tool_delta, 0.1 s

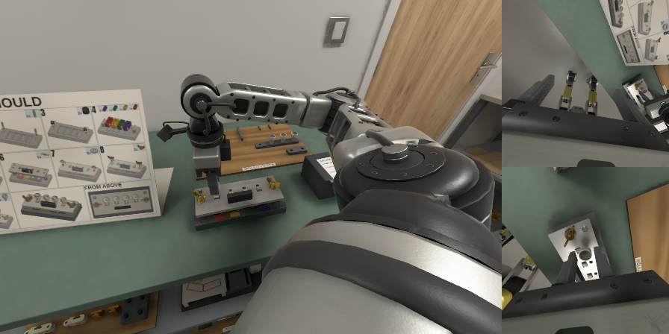R -87 327 330, 0 100 0, -12 0 99, 32. L -341 101 117, 0 100 0, 59 0 80, 110. Base. Head -53 40. Camera 406, 0 64 77, 100 0 0

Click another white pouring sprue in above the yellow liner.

R498502479500500500500 L500500500 B500500500
